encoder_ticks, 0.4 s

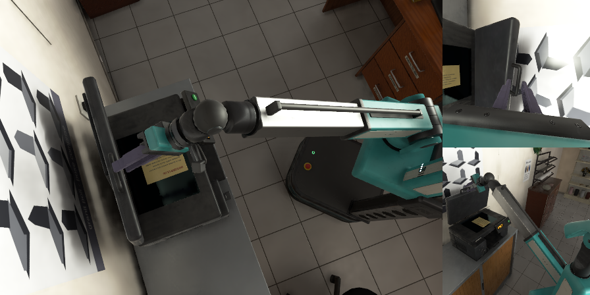R joints -36 121 350 8 -63 -98, 815 599 564, 61 60 -51, 37 35 86, 29. Torso joints 680. Camera 533 646 1371, 10 -23 -97, -91 -42 0
1638,3428,350,2143,1335,936,29,680

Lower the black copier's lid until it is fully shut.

1634,3412,363,2145,1357,928,29,680
